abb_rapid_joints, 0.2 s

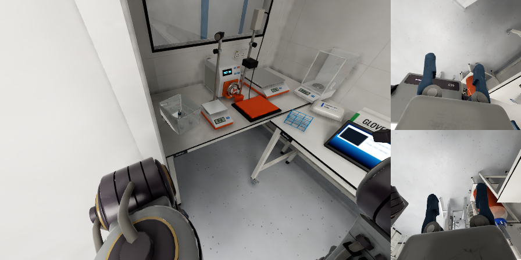R joints 160 -5 -121 112 -66 -73 -57, 45 -456 455, 0 0 -100, 0 -100 0, 72. L joints 162 -14 57 77 46 -79 13, 308 -51 440, 0 0 -100, 0 -100 0, 72. Torso joints 643. Base. Head -41 45. Camera 222 -53 775, 53 -46 -71, -66 -75 0
T_ROB_R: MoveAbsJ [159.5,-4.6,-121.0,111.7,-65.5,-73.4,-57.5], vmax, fine, tool0;
T_ROB_R: g_MoveTo 72.0;
T_ROB_L: MoveAbsJ [161.9,-13.8,57.0,76.6,45.6,-78.9,12.7], vmax, fine, tool0;
T_ROB_L: g_MoveTo 72.0;
Set_torso [643.4];
Set_base [0.0,0.0,0.0];
Set_head [-41.0,44.9];

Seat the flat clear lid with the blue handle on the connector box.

T_ROB_L: MoveAbsJ [161.9,-13.7,57.1,76.6,45.6,-78.9,12.8], vmax, fine, tool0;
Set_base [-17.8,-5.6,0.2];
